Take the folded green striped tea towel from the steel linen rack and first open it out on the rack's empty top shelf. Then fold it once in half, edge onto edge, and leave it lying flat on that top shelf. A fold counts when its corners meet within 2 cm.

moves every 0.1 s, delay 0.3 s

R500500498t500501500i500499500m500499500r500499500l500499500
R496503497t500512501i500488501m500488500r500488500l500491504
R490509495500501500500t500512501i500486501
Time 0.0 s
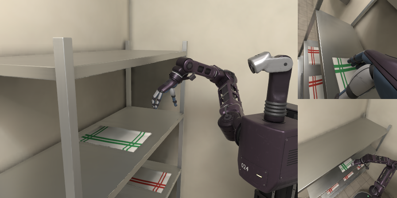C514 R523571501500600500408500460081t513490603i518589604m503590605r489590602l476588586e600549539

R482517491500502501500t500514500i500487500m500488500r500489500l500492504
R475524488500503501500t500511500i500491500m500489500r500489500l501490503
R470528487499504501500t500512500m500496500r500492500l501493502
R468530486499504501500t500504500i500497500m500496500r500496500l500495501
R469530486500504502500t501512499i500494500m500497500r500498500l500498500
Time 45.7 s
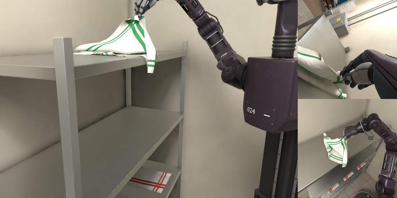C514 R496477500449586509443474422000t511545602i520547607m503538605r489538603l477539592e575489534

R514512533502503498500e522502502
R513512533502503498500e519506504
R511515532502504499500e515510506
R508519532502504500500e516511505
R506522530503504502500e516514506
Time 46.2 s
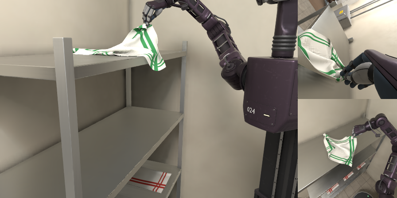C514 R503484519453587514437479425000t511545602i520547607m503538605r489538603l477539592e587491537

R505523528503504503500
R504525528503504503500
R504524528503504503500
R503520523503504502500
R502515516502503501500
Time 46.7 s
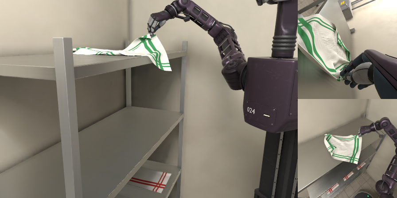C514 R508494537453586520433480429000t511545602i520547607m503538605r489538603l477539592e596499541

R501508507
hold
hold
hold
hold
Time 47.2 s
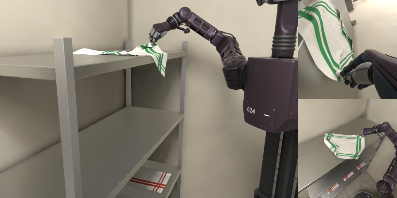C514 R510504549450583525430479432000t511545602i520547607m503538605r489538603l477539592e600508544

hold
R498500498
hold
R498499497
hold
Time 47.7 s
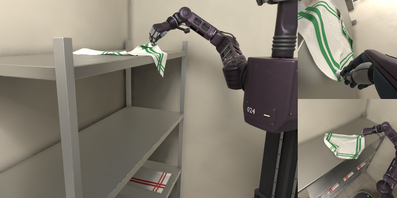C514 R510504549451583526430480432000t511545602i520547607m503538605r489538603l477539592e600508544

hold
hold
hold
hold
hold
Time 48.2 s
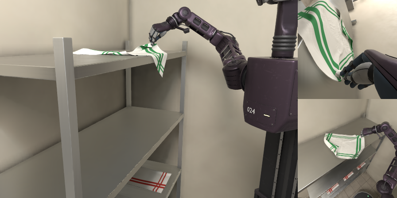C514 R509504549451583526430480432000t511545602i520547607m503538605r489538603l477539592e599507544

hold
hold
hold
hold
hold
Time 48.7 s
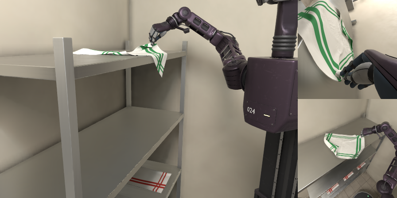C514 R509504549451583526430480432000t511545602i520547607m503538605r489538603l477539592e599507544

hold
hold
R494501506501502501500
R489502514502504502500e493499501
R484504520503506503500e491498501
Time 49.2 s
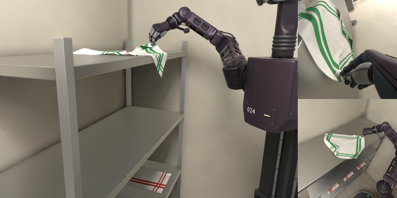C514 R509504549451583526430480432000t511545602i520547607m503538605r489538603l477539592e599507544

R482504523503507503500
R481504524503507503500
R481503524504508503500
R480503523504508503500
R479503521503508504500
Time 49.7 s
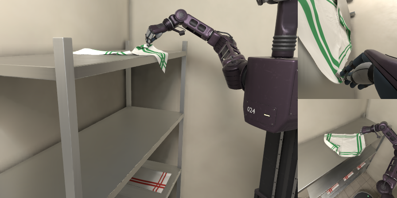C514 R503505558450581532426479437000t511545602i520547607m503538605r489538603l477539592e596507544

R477503519503508504500
R475502519503509504500
R474501517503509504500e477496498
R473502516502510504500e476496497
R473501515502510504500e475498496
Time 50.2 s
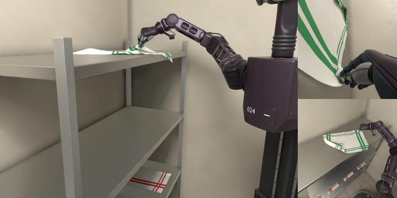C514 R492507571451576543419478447000t511545602i520547607m503538605r489538603l477539592e587508545

R473501515503509504500e471499496
R472501515503509504500
R473501515502509504500
R477501513502508504500
R482501510502507504500
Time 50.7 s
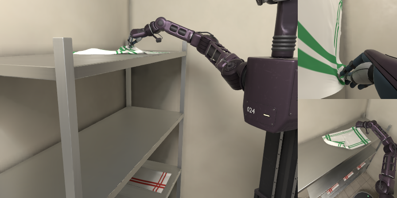C514 R478508581455571554412474460000t511545602i520547607m503538605r489538603l477539592e574506543

R490500505
hold
hold
hold
hold
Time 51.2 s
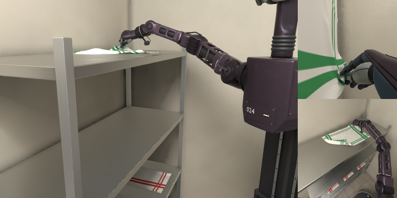C514 R467509589459567561409470471000t511545602i520547607m503538605r489538603l477539592e561506539

hold
hold
R501500496
R502500496
hold
hold
